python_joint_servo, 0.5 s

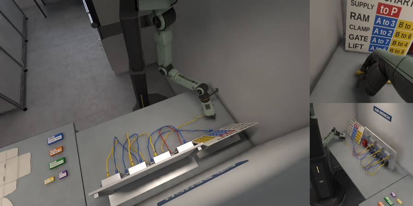R joints 48 1 101 -9 -63 53, 450 -400 874, 41 5 -91, -2 -100 -6, 0, tips 23 43 128, 25 68 130, 8 52 83, -13 49 74. Torso joints 739. Base. Camera -51 -854 1968, 4 48 -87, 99 -10 -1
arm.servo_j([0.835, 0.021, 1.763, -0.163, -1.100, 0.930])
arm.gripper.move(0.000)
arm.move_thumb(0.023, 0.043, 0.128)
arm.move_index(0.025, 0.068, 0.130)
arm.move_middle(0.008, 0.052, 0.083)
arm.move_ring(-0.013, 0.049, 0.074)
torso.move(0.739)
base.move(0.000, 0.000, 0.000)

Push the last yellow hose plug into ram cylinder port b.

arm.servo_j([0.964, -0.091, 2.047, -0.186, -1.308, 0.964])
arm.move_thumb(0.025, 0.065, 0.116)
arm.move_index(0.029, 0.049, 0.118)
arm.move_middle(0.008, 0.053, 0.077)
arm.move_ring(-0.013, 0.050, 0.069)
